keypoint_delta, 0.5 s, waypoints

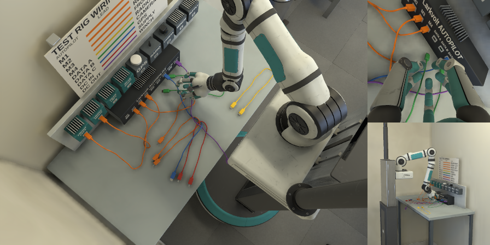R 15 1201 517, -75 64 16, 38 23 89, 32, tips 0 -24 146, 23 -7 147, 14 19 146, -14 19 147, -23 -7 146. Base. Camera 2126, 2 96 29, 100 -2 0

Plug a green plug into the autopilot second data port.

R506498512504504478496504482t500501500i500500500m500500500r501500500l500500500 B500499500
